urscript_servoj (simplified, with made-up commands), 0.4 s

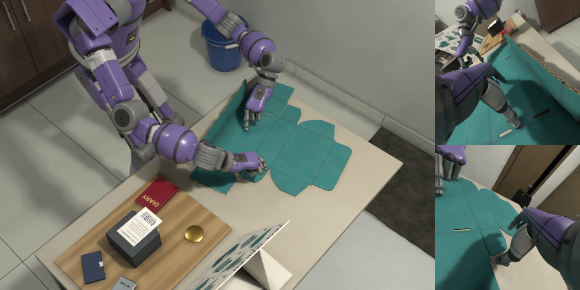R joints 74 21 -27 52 75 -57 -57, 675 -145 833, 17 21 -96, 60 75 27, 49, tips 15 3 124, 15 91 126, 6 44 75, -10 40 66. L joints 65 21 -33 77 69 -79 -57, 536 62 816, 2 -6 -100, -12 99 -6, 68, tips 13 11 123, 15 -98 126, 6 -45 65, -10 -42 58. Torso joints 424. Base. Camera 1220 -1007 2246, -39 49 -78, 80 60 -3
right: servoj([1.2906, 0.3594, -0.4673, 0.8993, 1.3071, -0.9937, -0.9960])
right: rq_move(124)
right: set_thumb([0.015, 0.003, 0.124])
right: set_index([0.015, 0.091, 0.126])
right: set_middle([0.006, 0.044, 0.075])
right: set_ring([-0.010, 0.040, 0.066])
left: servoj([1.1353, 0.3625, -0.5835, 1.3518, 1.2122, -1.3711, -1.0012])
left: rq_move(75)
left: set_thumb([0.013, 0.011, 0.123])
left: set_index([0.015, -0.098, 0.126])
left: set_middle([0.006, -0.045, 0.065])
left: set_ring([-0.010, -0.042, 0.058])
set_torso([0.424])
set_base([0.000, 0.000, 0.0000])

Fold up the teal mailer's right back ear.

right: servoj([1.1972, 0.4137, -0.4551, 1.0433, 1.3045, -0.9972, -0.9514])
right: set_thumb([0.014, 0.003, 0.124])
right: set_middle([0.007, 0.044, 0.075])
right: set_ring([-0.009, 0.040, 0.066])
left: servoj([1.1018, 0.3717, -0.5497, 1.3372, 1.2630, -1.3484, -1.0587])
left: rq_move(78)
left: set_thumb([0.016, 0.009, 0.123])
left: set_index([0.015, -0.103, 0.125])
left: set_middle([0.006, -0.043, 0.074])
left: set_ring([-0.010, -0.040, 0.066])
set_base([0.000, 0.000, 0.0002])
